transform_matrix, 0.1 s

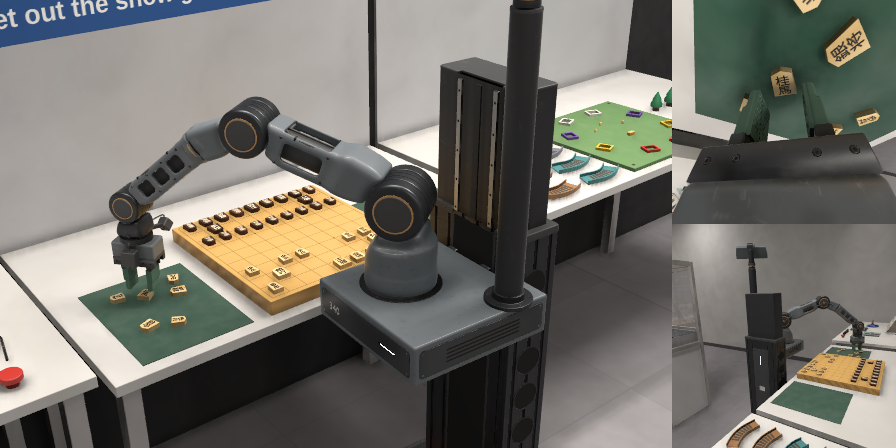R 412 -454 42, 0 0 -100, -67 75 0, 40. Base. Camera 946 1176 968, -48 -76 -44, -84 55 -3
matrix: -0.746 -0.666 0.002 0.412 -0.666 0.746 -0.002 -0.454 0.000 -0.003 -1.000 0.042; gripper: 0.040
base: 0.000 0.000 0.000

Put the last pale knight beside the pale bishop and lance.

matrix: -0.746 -0.666 0.002 0.412 -0.666 0.746 -0.002 -0.455 0.000 -0.003 -1.000 0.032
